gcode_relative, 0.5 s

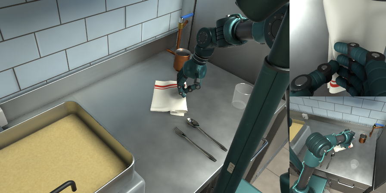R 227 549 49, -16 17 -97, -65 72 23, 0, tips 0 -7 142, 35 3 143, 12 6 145, -12 5 144, -35 3 143. Camera -486 67 697, 54 55 -64, 73 -68 4

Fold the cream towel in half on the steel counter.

G91 G1 X5.7 Y-5.6 Z0.2 A0.3 B0.1 C0.0 S0.0
